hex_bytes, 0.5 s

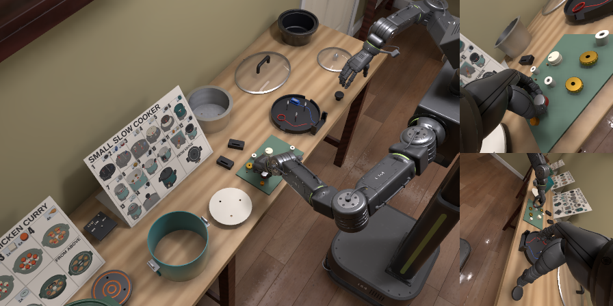R 460 1199 1239, 0 100 0, -83 0 -56, 81, tips 13 -10 103, 18 89 104, 3 90 105, -11 90 102, -24 88 86. L 120 1373 943, 1 100 0, 61 0 -79, 19, tips 13 -23 104, 19 -54 105, 5 -54 105, -8 -34 52, -18 -33 47. Base. Camera 1399, 0 80 60, 100 0 0

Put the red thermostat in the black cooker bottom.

80080080080080080000080080080080080080080080080080080080080080080086C7AF6C8813814855F3F8008008008008008008008008008028027E17F37FF7DE800800800
